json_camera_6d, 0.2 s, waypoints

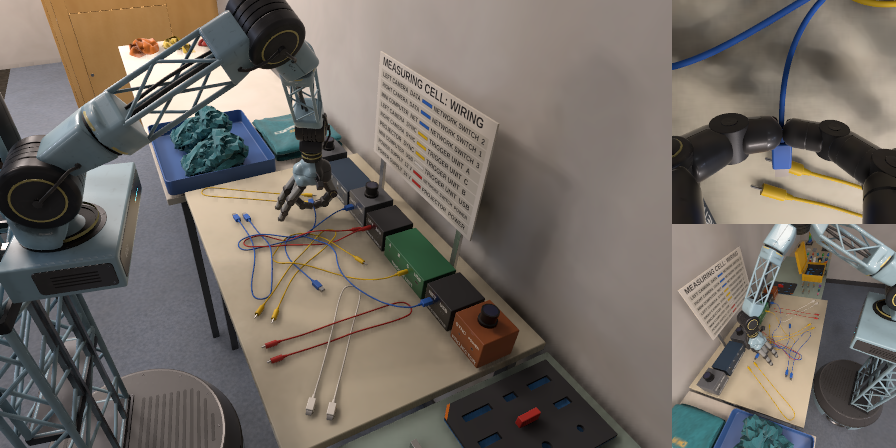R -73 -54 1485, -2 79 62, -97 14 -20, 0, tips 0 -14 158, 30 103 172, 0 9 160, -30 104 172. Base. Camera 909, 1 -79 -62
{"arm": {"position": [-0.073, -0.054, 1.485], "rotation": [0.240, 0.602, -0.761, -0.971, 0.136, -0.198], "gripper": 0.000, "thumb": [0.000, -0.014, 0.158], "index": [0.030, 0.103, 0.172], "middle": [0.000, 0.009, 0.160], "ring": [-0.030, 0.104, 0.172]}, "base": [0.000, 0.000, 0.000]}

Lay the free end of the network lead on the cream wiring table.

{"arm": {"position": [-0.103, -0.056, 1.486], "rotation": [0.340, 0.584, -0.737, -0.938, 0.157, -0.309], "gripper": 0.000, "thumb": [0.000, -0.011, 0.156], "index": [0.030, 0.102, 0.173], "middle": [0.000, 0.003, 0.158], "ring": [-0.030, 0.102, 0.173]}, "base": [0.000, 0.000, 0.000]}
